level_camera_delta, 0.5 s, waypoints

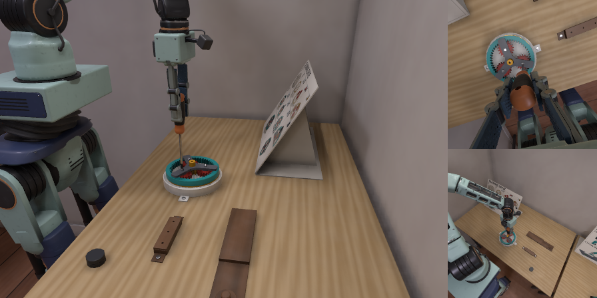R -111 246 766, -1 100 0, -28 0 -96, 31. Base. Camera 466, 0 42 91, 100 1 0

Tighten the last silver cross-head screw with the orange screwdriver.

R499499504501375499489 B500500500
